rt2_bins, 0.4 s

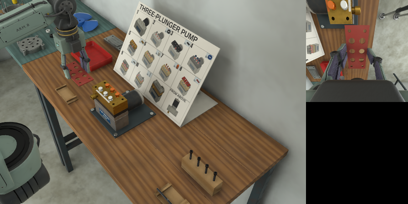R 526 371 160, 0 0 -100, -100 -7 0, 55. Base. Camera 258 -492 826, 41 60 -69, 82 -57 -1

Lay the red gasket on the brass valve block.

0 152 65 134 128 128 128 158 128 128 128
